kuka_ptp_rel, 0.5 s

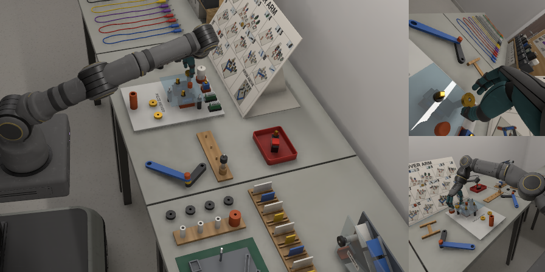R joints 10 59 54 38 -8 86 -77, 565 178 73, 0 0 -100, -13 99 0, 36, tips 13 15 104, 17 64 105, 3 64 105. Torso joints 347. Camera 353 -1159 1134, 14 69 -71, 99 -16 4

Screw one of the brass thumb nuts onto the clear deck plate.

PTP_REL {A1 0.43, A2 0.02, A3 -0.04, A4 1.03, A5 0.07, A6 -0.79, A7 -0.24}
GRIP(34.9)
SET_thumb({thumb_x 0.0, thumb_y 2.4, thumb_z 0.0})
SET_index({index_x 0.0, index_y -2.5, index_z 0.0})
SET_middle({middle_x 0.0, middle_y -2.5, middle_z 0.0})
